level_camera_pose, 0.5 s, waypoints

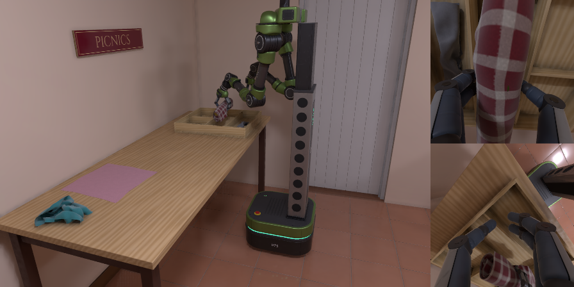R 262 523 2530, 0 100 0, 53 0 -85, 19, tips 0 -19 146, 12 17 147, -12 18 147. L 38 585 2375, 0 100 0, -94 0 35, 45, tips 0 28 144, 12 -35 146, -12 -34 146. Base. Camera 726, -1 34 94, 100 3 0
R565631883500600500553500415019t500500500i500500500m500500500 L509646844500600500406500535045t500500500i500500500m500500500 B500500500

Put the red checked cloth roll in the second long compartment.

R566631883500600500553500415019 L509662845500600500406500535031t500476492i500522495m500520495
